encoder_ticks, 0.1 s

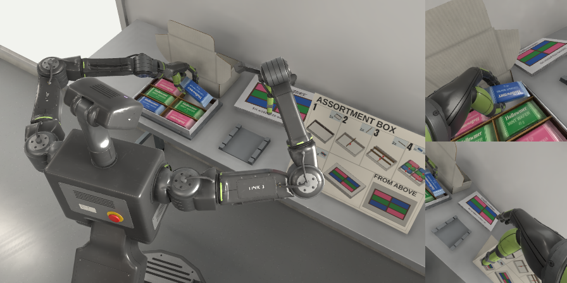R joints 98 72 -49 108 -94 105 -148, 409 -371 298, 0 0 -100, 100 0 0, 96, tips 15 -12 123, 21 106 124, 4 106 125, -13 107 122, -28 104 102. L joints 95 29 -98 93 63 -38 64, 581 -19 95, 7 -38 -92, -92 34 -21, 43, tips 15 -17 124, 23 -75 125, 6 -76 125, -10 -42 56, -22 -42 51. Torso joints 378. Base. Camera -622 -559 1329, 60 23 -76, 32 -95 -3
3168,2872,1487,3278,979,3245,366,96,15,-12,123,21,106,124,4,106,125,-13,107,122,-28,104,102,3130,2381,929,3106,2768,1618,2778,43,15,-17,124,23,-75,125,6,-76,125,-10,-42,56,-22,-42,51,378,0,0,2048

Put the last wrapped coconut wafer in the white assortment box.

3168,2873,1487,3278,979,3244,366,96,15,-12,123,21,106,124,4,106,125,-13,107,122,-28,104,102,3123,2380,930,3107,2753,1621,2787,28,17,-48,116,22,-58,121,6,-61,121,-11,-42,56,-22,-42,51,378,0,0,2048
